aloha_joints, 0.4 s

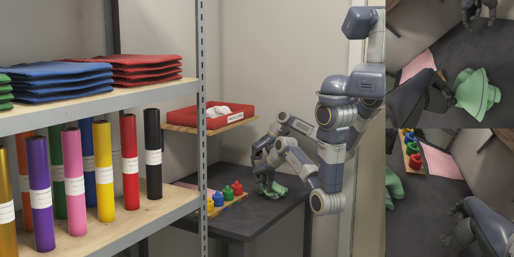R joints 15 34 -8 75 33 -84 -50, 573 -197 836, 0 0 -100, 71 71 0, 32, tips 15 14 124, 15 79 126, 6 43 74, -10 40 66, -21 39 59. L joints -24 7 -8 104 -11 -75 29, 436 8 814, -1 -11 -99, -100 10 0, 0, tips 16 -35 125, 17 -49 125, 6 -45 63, -10 -43 56, -22 -42 51. Torso joints 574. Base. Camera -461 1659 1490, 59 -77 -22, -80 -61 -2
[-0.426, 0.117, -0.148, 1.816, -0.196, -1.307, 0.509, 0.00, 0.016, -0.035, 0.125, 0.017, -0.049, 0.125, 0.006, -0.045, 0.063, -0.010, -0.043, 0.056, -0.022, -0.042, 0.051, 0.266, 0.586, -0.133, 1.302, 0.577, -1.465, -0.866, 0.33, 0.015, 0.014, 0.124, 0.015, 0.079, 0.126, 0.006, 0.043, 0.074, -0.010, 0.040, 0.066, -0.021, 0.039, 0.059, 0.574, 0.000, 0.000, 0.000]

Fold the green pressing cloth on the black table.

[-0.558, 0.411, -0.241, 1.569, -0.403, -1.540, 0.646, 0.16, 0.014, -0.026, 0.124, 0.015, -0.069, 0.125, 0.007, -0.043, 0.074, -0.010, -0.041, 0.063, -0.021, -0.039, 0.058, 0.266, 0.585, -0.133, 1.303, 0.577, -1.465, -0.866, 0.33, 0.014, 0.014, 0.125, 0.015, 0.079, 0.126, 0.006, 0.043, 0.074, -0.010, 0.040, 0.065, -0.021, 0.039, 0.059, 0.574, 0.000, 0.000, 0.000]
